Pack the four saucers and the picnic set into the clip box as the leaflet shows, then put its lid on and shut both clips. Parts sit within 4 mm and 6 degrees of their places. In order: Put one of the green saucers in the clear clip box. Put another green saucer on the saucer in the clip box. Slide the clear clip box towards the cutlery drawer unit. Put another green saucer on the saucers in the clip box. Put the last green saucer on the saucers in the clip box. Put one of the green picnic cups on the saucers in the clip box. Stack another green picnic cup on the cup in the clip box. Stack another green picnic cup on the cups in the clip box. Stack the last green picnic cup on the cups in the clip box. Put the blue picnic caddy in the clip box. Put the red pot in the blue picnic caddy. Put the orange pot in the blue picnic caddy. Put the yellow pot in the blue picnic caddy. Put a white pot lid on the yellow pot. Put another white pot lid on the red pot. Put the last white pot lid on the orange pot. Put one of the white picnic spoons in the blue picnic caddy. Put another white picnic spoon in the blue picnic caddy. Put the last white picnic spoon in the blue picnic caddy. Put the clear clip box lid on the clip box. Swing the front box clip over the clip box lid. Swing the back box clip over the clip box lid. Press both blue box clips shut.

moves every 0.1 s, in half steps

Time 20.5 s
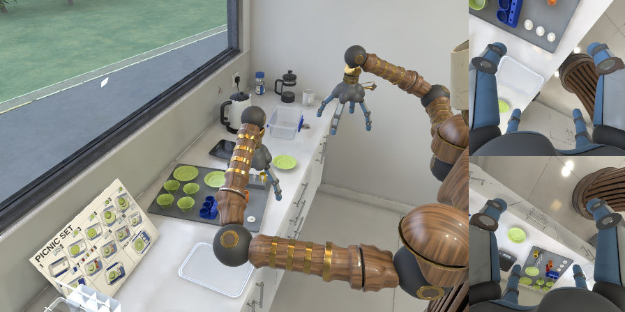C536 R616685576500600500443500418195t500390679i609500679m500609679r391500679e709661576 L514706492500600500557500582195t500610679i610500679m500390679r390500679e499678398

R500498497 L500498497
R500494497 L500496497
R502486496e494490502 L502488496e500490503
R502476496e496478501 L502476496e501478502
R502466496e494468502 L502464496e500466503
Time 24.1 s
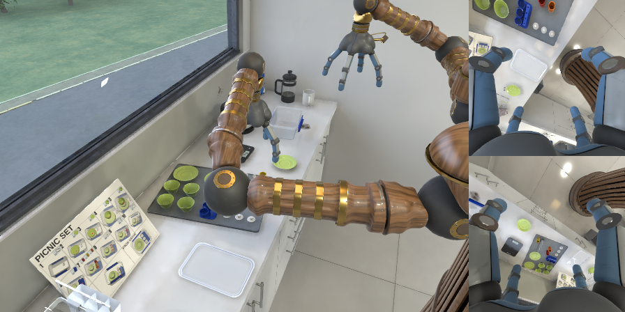C536 R616636576500600500443500418195t500390679i609500679m500609679r391500679e709611576 L510663486500600499561501579174t500597679i597500679m500403679r403500679e496624388

Re494500502 L456560432502516499500t500495500i489500500m500511500r511500500e490450407
L455562431502516499500t500495500i489500500m500511500r511500500e495460416
Re491502502 L455566431502516499500t500494500i489500500m500511500r511500500e499496423
L453566432502516499500t500492500i489500500m500511500r511500500e499528429
L453564432500516500500t500492500i489500500m500511500r511500500
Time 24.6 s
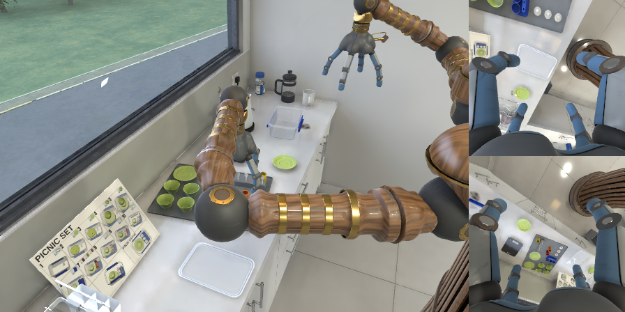C536 R616636576500600500443500418195t500390679i609500679m500609679r391500679e710611576 L498681469500600500573500569148t500587679i580500679m500420679r420500679e495619364

L452566430500518500500t500491500i488500500m500512500r512500500
L452566430501518502500t500491500i488500500m500512500r512500500
L453566432501516502500t500491500i488500500m500512500r512500500e511534440
L453564432500516500500t500491500i495500500m500505500r505500500e512528447
L453564432500516500500t500491500i495500500m500505500r505500500e515532447
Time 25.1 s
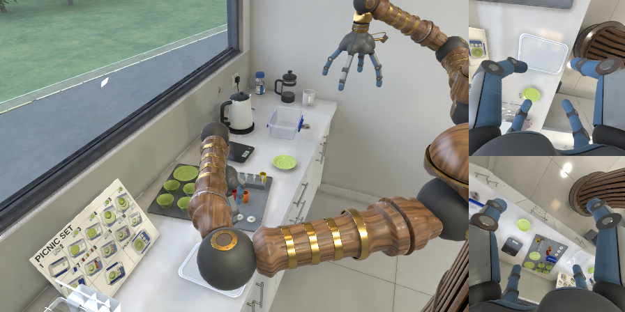C536 R616636575500600500443500418195t500390679i609500679m500609679r391500679e710611576 L485699451500600500583500556118t500573679i564500679m500436679r436500679e498629347

L455566431500516500500t500489500i496500500m500504500r504500500e517544450
L456566432501516502500t500499500i498500500m500503500r503500500e520552453
L455568433500516503500t500492498i485500497m500515497r515500497
L455566433498518501500t500496500i498500500m500501500r501500500
L456566435500518500500t500495500m500499500r499500500
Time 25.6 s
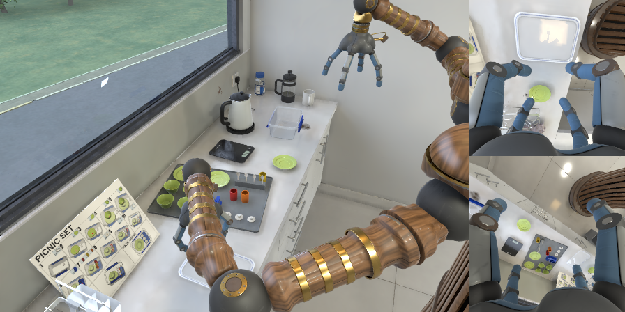C536 R616636575500600500443500418195t500390679i609500679m500609679r391500679e710611576 L472718433500600500591500541096t500562678i554500678m500446678r446500678e503641333

L456566435501516502500t500498501e518524469
L456568432500516503500e516520473
L455566431500516503500e516522475
L455566431500516500500e517526477
L455566433500516500500e515526484
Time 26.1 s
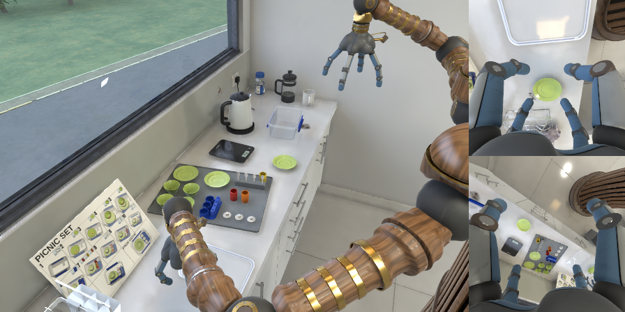C536 R616636575500600500443500418195t500390679i609500679m500609679r391500679e710611576 L460737415501600500597499526099t500560679i559500679m500441679r441500679e509647324

L456566435501516502500e514526488
L459564438500516503500e512524492
L461556441500516503500e509520495
L466546450500512503500
L478530466500508503500
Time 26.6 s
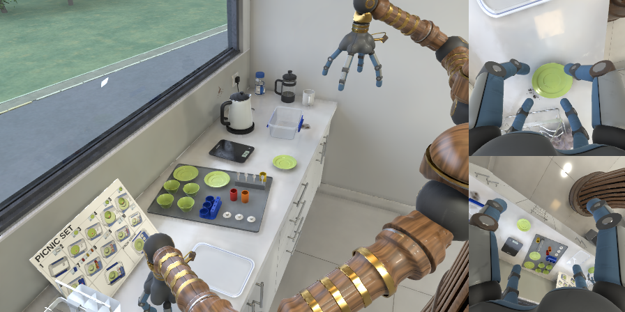C536 R616636575500600500443500418195t500390679i609500679m500609679r391500679e710611576 L448754399500600500599500512099t500560679i559500679m500441679r441500679e512653321

L488516481
L496506490500502500500
hold
L502498499
hold
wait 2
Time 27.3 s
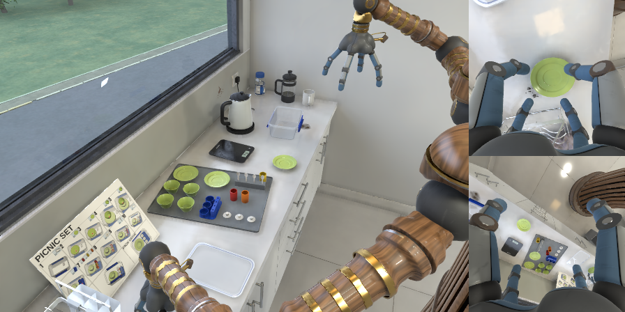C536 R616636575500600500443500418195t500390679i609500679m500609679r391500679e710611576 L446756396500600500600500509099t500560679i559500679m500441679r441500679e513655321

hold
hold
L503496497
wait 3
Lt500485500i498500500m500507501r485500501
Lt500492504m500506502
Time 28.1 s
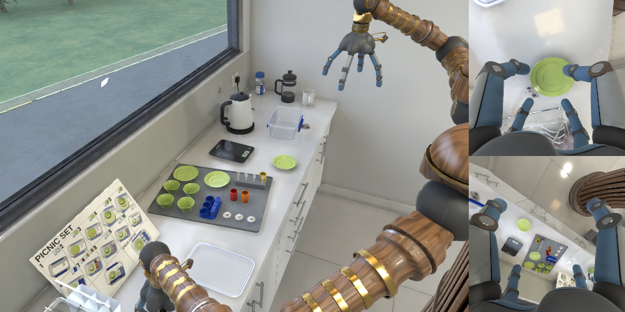C536 R616636575500600500443500418195t500390679i609500679m500609679r391500679e710611576 L446756396500600500600500509089t500552680i558500679m500444679r434500679e513654321

Lt500492504m500506502r485500501
Lt500491503m500506502r485500500
Lt500490502m500506502r486500499
Lt500488501m500506502r488500500
Lt500485499m500506502r491500500
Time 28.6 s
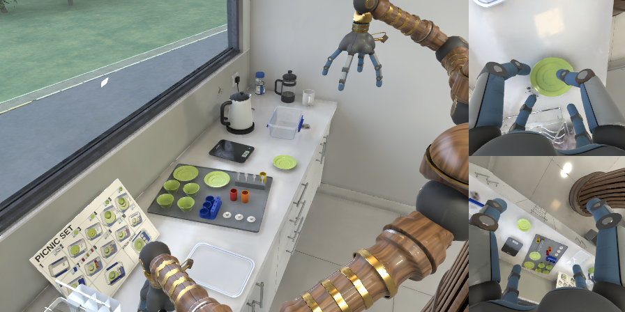C536 R616636575500600500443500418195t500390679i609500679m500609679r391500679e710611576 L446756396500600500600500509067t500538684i557500679m500452683r413500680e513654321

Lt500483496m500506501r494500500
Lt500482495m500506501r494500500
Lm500507501r494500500
Lm500507501r495500500
Lm500507501r495500500
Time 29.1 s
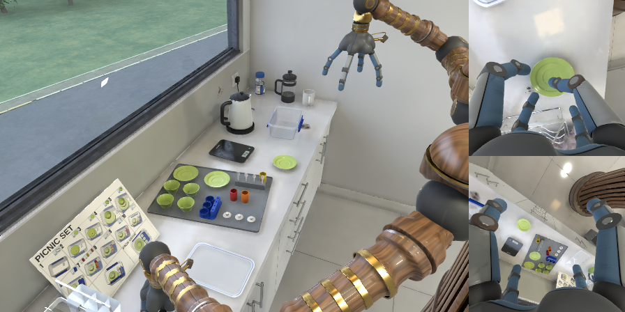C536 R616636575500600500443500418195t500390679i609500679m500609679r391500679e710611576 L446756396500600500600500509037t500518679i557500679m500461685r404500680e513654321

Lm500509499r495500500
Lm500510498r495500500
Lm500511497r495500500
Lm500511497r495500499
Lm500510497r495500499
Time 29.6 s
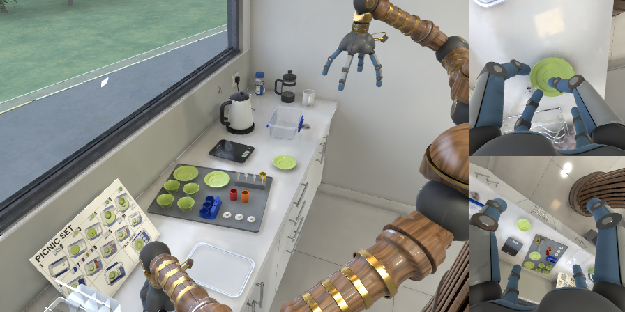C536 R616636575500600500443500418195t500390679i609500679m500609679r391500679e710611576 L446756396500600500600500509022t500517679i557500679m500476682r396500679e513654321

L503500500m500510497r496500499
L503516503m500508498
L503536503498500501500
L501554504
L502562506e498530528
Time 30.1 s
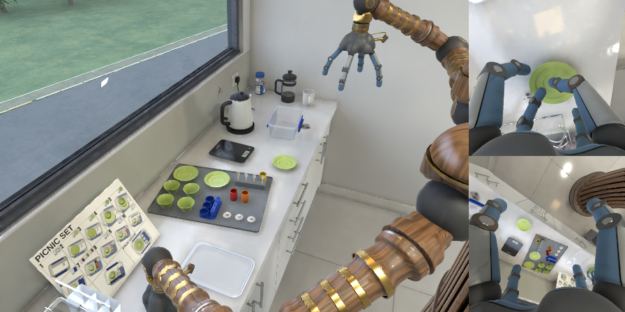C536 R616636575500600500443500418195t500390679i609500679m500609679r391500679e709611576 L447765397500600500600500509013t500517679i557500679m500485679r393500679e513659323

L501552502
L500534500
L502516499
hold
L503502497m500499500
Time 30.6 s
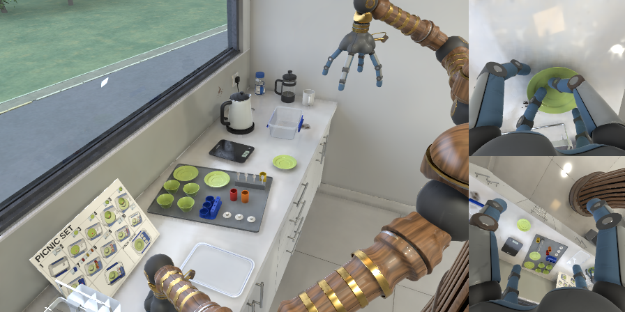C536 R616635575500600500443500418195t500390679i609500679m500609679r391500679e710611576 L446771397500600500600500509012t500517679i557500679m500486679r393500679e513662326

Lm500498500
Li490500500r503500500
Lt500501501i492500501m500498501r505500501
Lt500502501i492500500
Lt500503502i491500500m500498502r505500500
L502502499t500504502i490500499
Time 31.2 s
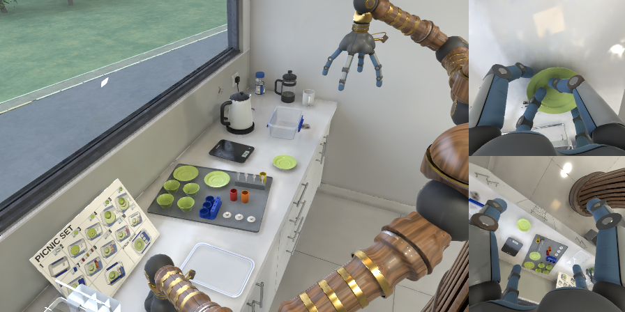C536 R616636575500600500443500418195t500390679i609500679m500609679r391500679e709611576 L446771397500600500600500509012t500517679i548500679m500485679r399500680e513663326

Lr504500500
Lt500505502i491500499r505500500
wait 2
Lt500499500i493500498m501500500r507500501
Li491500497m501499500r509500501
Lt500498499i490500496m502499499r510500501
Li488500496r512500502
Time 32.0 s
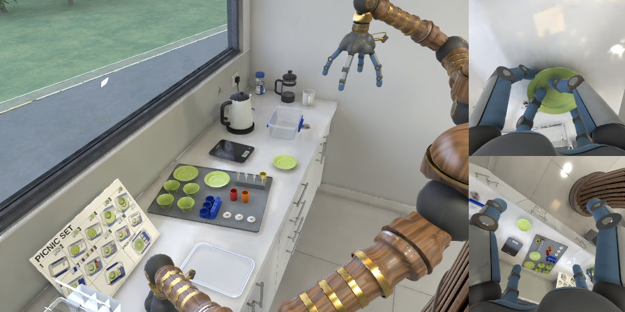C536 R616636575500600500443500418195t500390679i609500679m500609679r391500679e709611576 L446772397500600500600500509011t500516678i543500680m500486678r403500679e513663326

R502500499t500502500i498500500m500498500r502500500 L502500499i487500495r514500502
R497514503500506500500t500508500i493500500m500492500r508500500e502490499 L502484499t500502501i486501495m501498502r516500503
R489530509500514500500t500512500i488500500m500488500r512500500e509472495 L502468499
R483550520500522500500t500511500i489500500m500489500r511500500e515450490 L502462496t500503502i495500499m499500502r508500501
R476568527501530502500t500508500i489500500m500489500r511500500e508436488 L503468497t500504502i492500497m499499502
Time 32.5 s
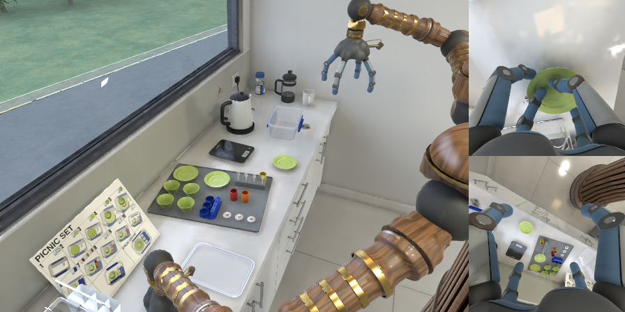C536 R613644579501600500433500425173t500404679i597500679m500596679r404500679e712605575 L446766397500600500600501509011t500517679i544500680m501486679r403500679e513660324

R470580532501534502500t500505500i489500500m500489500r511500500e496436490 L502480499t500505502i489500496m498498502r509501501
R467584535501536502500t500505500i489500500m500489500r511500500e480470502 Li487499495m497496502r511501501
R465586536501538502500t500506500i489500500m500489500r511500500e471512512 Li486499495m497494502r513500502
R465588536501538502500t500507500i489500500m500489500r511500500e468538518 Lt500502501i486498495m497493502r515499502
R468590536501538502500t500508500i489500500m500489500r511500500e463548519
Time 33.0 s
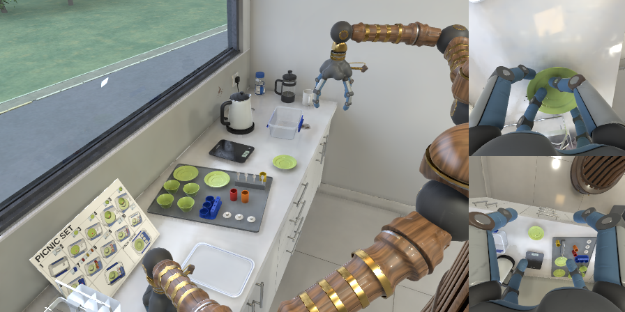C536 R603668588502600500412501453147t500413679i580500679m500579679r421500679e707601576 L446765397500600500600500509013t500518679i543499680m499485679r403501679e513659324

R467588535503538503500t500508500i489500500m500489500r511500500e462546517
R465588533503536503500t500509500i489500500m500489500r511500500e459562517
R467586532501536502500t500509500i488500500m500488500r512500500e458570516 L503498497
R465588533501538502500t500509500i488500500m500488500r512500500e455558513
R465588533503538500500t500509500i495500500m500495500r505500500
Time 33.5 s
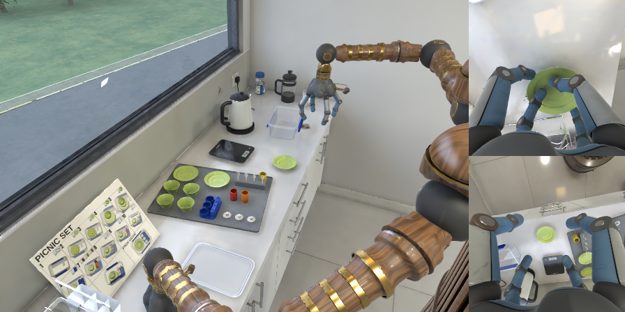C536 R593692598501600499401501486116t500427679i563500679m500563679r437500679e697616580 L446764397500600500600500509014t500518679i543499680m499485679r404500679e513659324

R465588533503536500500t500511500i495500500m500496500r504500500
R467588535501536502500t500512500
R467588535503538503500t500505499i489500498m500489498r511500498e450552504
R468588533504538502500i499500500m500499500r501500500e450550501
R468588533503538500500t500502500m500501500r499500500e448552498
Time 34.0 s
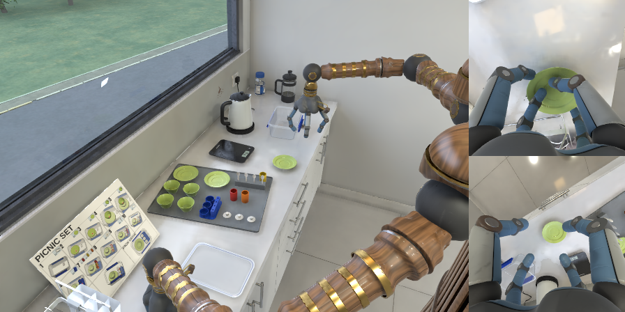C536 R584716608501600499402501521100t500437678i556500679m500557679r443500679e685630581 L446764397500600500600500509014t500518679i543499680m499485679r404500679e513659324

R467590535501538502500e441556496
R467588535501536502500i502500500e438556493
R467588535503536500500e435554490
R467588535503538500500e430554487
R465588533504538502500e429554483
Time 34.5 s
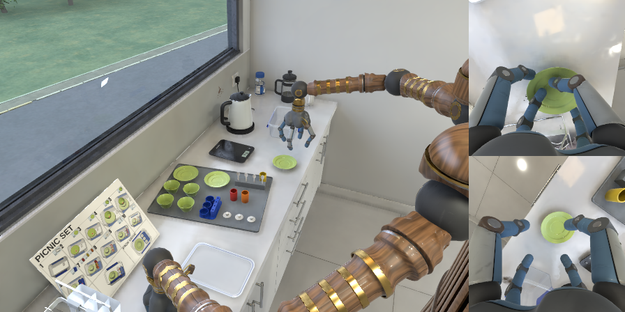C536 R574741618502600499415502553099t500441679i560500679m500560679r441500679e669644579 L446764397500600500600500509014t500518679i543499680m499485679r404500679e513659324

R468580531504534502500e429550480
R473572527503530500500e432544477
R482550519501522502500e447532482
R489530509503512503500
R494512502504506502500
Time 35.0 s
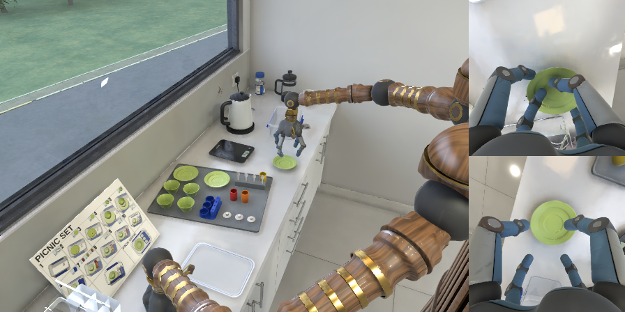C536 R568755624501600499428501570099t500441679i560500679m500560679r441500679e656653575 L446764397500600500600500509014t500518679i543499680m499485679r404500679e513659323

R499506498
hold
hold
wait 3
R504496499
hold
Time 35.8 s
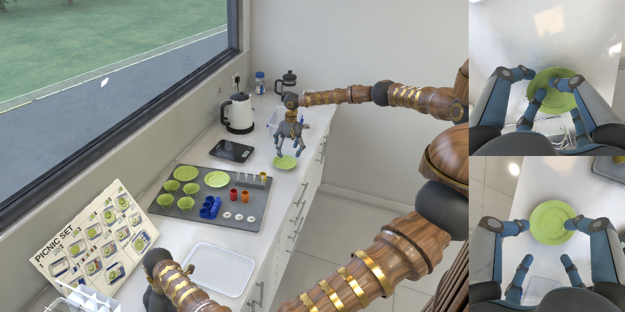C536 R568756624501600500428500570099t500441679i560500679m500560679r441500679e655654575 L446764397500600500600500509014t500518679i543499680m499485679r404500679e513659323

hold
hold
Rt500513502i515500501m500494502r502500500
Rt500508504
Rt500508504i515500501m500494502
Rt500509503i515500499m500494502
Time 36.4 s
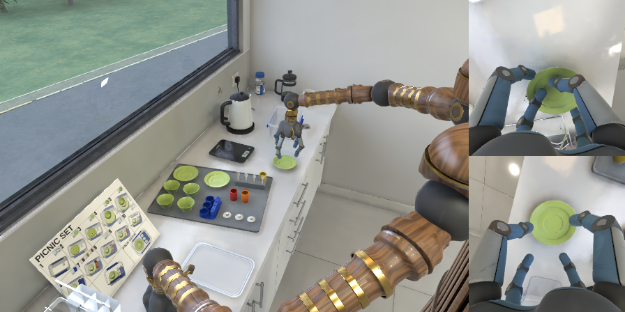C536 R568756624501600500428500570086t500449683i574500680m500554681r442500679e655654575 L446764397500600500600500509014t500518679i543499680m499485679r404500679e513659323

Rt500511502i515500499m500494502
Rt500513500i512500499m500494502
Rt500516498i508500500m500494502
Rt500518496i506500500m500494501
Rt500518495i505500500m500494501
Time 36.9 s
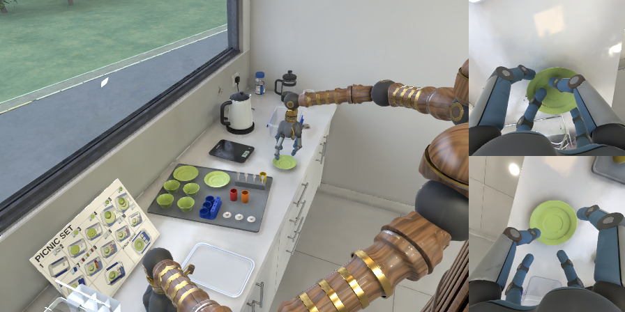C536 R568756624501600500428500570055t500472682i590500680m500546684r442500679e655654575 L446764397500600500600500509014t500518679i543499680m499485679r404500679e513659323

Ri505500500m500493501
Ri505500500m500493501
Ri504500501m500492500
Ri504500500m500490498
Ri505500500m500489498
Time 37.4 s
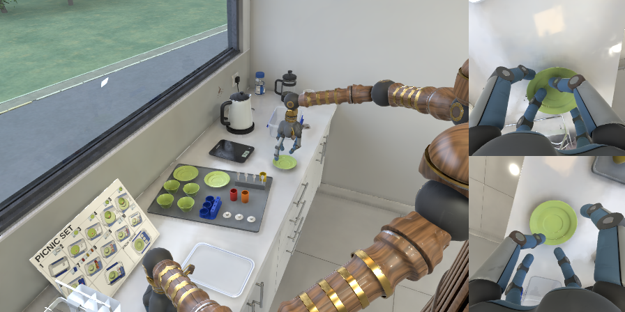C536 R568756624501600500428500570033t500483679i597500680m500536685r442500679e655654575 L446764397500600500600500509014t500518679i543499680m499485679r404500679e513659323

Ri506500499m500489497
Rm500490497
Ri505500499m500489497
R503500497i504500500m500490497
R502516499498502501500i504500500m500492498
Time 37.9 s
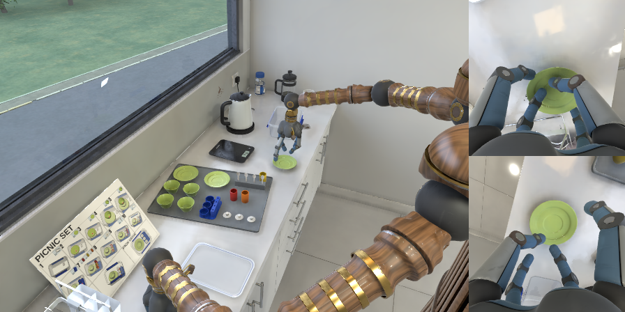C536 R568756624501600500428500570017t500483679i605500679m500519680r442500679e655654575 L446764397500600500600500509014t500518679i543499680m499485679r404500679e513659323

R501536502
R501554502
R503562500
R502552499
R502534499e468516485
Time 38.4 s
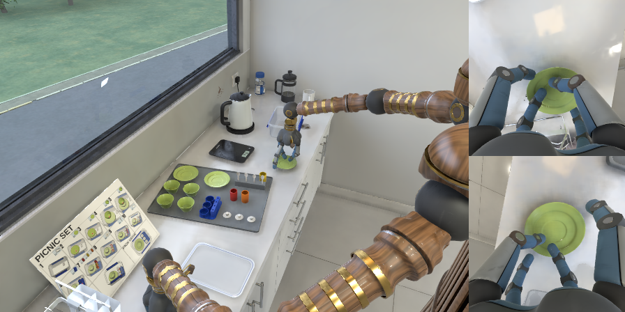C536 R568770624501600499429501571012t500483679i607500679m500515679r442500679e650662571 L446765397500600500600500509014t500518679i543499680m499485679r404500679e513659323

R502516499e476504491
hold
Rt500499501
Rm500502501
Rt500498501i499500499m500503501r510500500
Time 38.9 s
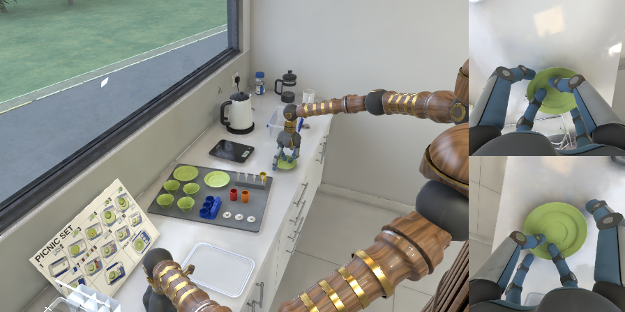C536 R568771624500600500429500571011t500484679i607500679m500514679r442500679e649662570 L446764397500600500600500509014t500518679i543499680m499485679r404500679e513659324

Rt500497501i497500500m500504501r508500501
Rt500496502i497500500r508500501
Rt500495502i495500500m501504502r509500500
Rt500494502i495500500r510500499
Ri495500500m501502502
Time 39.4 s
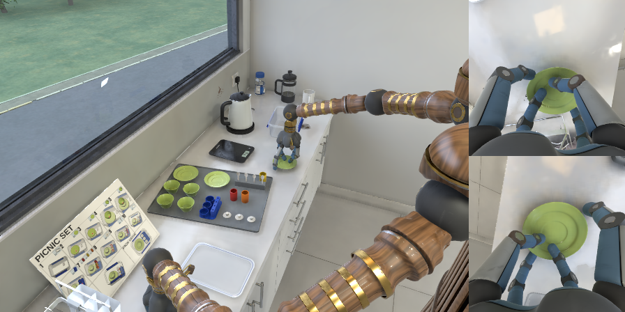C536 R568771624500600500429500571014t500482679i600500679m501515679r454500680e649662570 L446764397500600500600500509014t500518679i543499680m499485679r404500679e513659324

Rt500494503i494500500m500501502r511500498
hold
hold
Rt500503499i492500500m498500499r508501497
Rt500505499i490501501m497501499r512501496
Rt500506498i488501502m496501499r515501495
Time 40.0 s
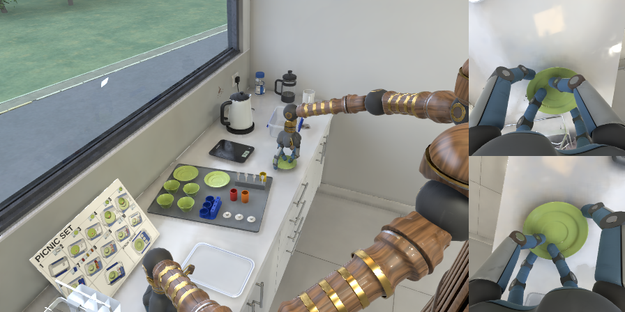C536 R568771624501600500429501571011t500483679i597500678m500514678r456501680e649662570 L446764397500600500600500509014t500518679i543499680m499485679r404500679e513659324

Rt500505498i484501502
R502500499t500501500m498503501r514499495 L504496502
R503486497t500496501i484499502m500504502r514498495 L506490510
R505466496500502500500 L513482521
R517444495500508500500t500492503i490499501m503501502r506500498 L520470535
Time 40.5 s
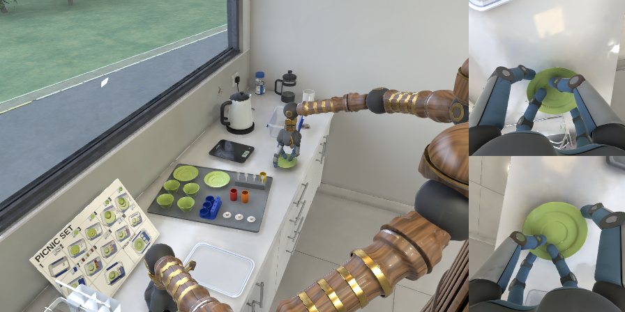C536 R568767624500600500430501571009t500485677i596500678m499514677r457499680e651660571 L448762400500600500600500509014t500518679i543499680m499485679r404500679e513658324

R533428489500514500500t500490504i488499501m504500502r509501497 L527460548e484484522
R552424486500520500500t500489505i485499502m505499501r513501496 L532454560500498500500e480480528
R563422484498526501500t500491504i484500502m505501502r514502495 L533452567e479484534
R568424483497528500500t500495503m503504503r515503495 L529458560e481486533
R566424484497528500500t500500501i484502502m501508504e570464513 L522464550
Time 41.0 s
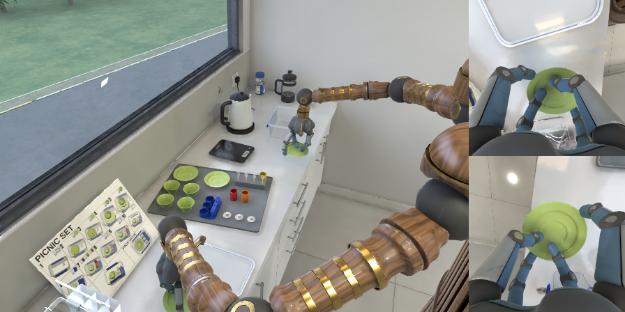C536 R583747620500600501447499585013t500478681i594499678m502511678r455500681e673651577 L455751416499600500599501510014t500518679i543499680m499485679r404500679e508653329

R558432484497526500500e560466508 L516474534
R551440485497522500500e549472505 L512484519
R536456490497516500500 L505494506
R523472493499510498500
R512486495
